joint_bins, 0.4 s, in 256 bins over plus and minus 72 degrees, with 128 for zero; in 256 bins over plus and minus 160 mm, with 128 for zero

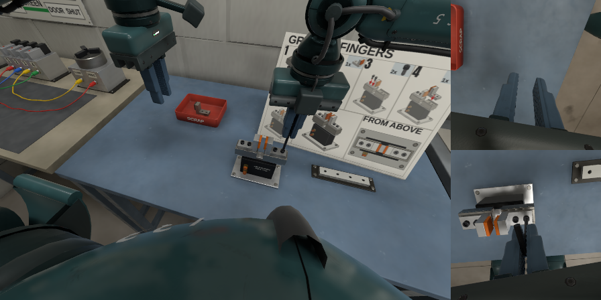R joints 109 20 -94 101 -72 89 73, 401 -26 1021, 0 0 -100, 13 -99 0, 5. L joints 119 58 -93 117 -67 102 -30, 369 237 1081, 0 0 -100, -100 1 0, 20. Torso joints 358. Base. Head 17 50. Camera 102 22 1281, 62 19 -76, 29 -96 0

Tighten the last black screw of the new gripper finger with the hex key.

137 128 119 129 135 121 216 0 128 128 128 128 128 128 128 46 128 128 128 128 128 128
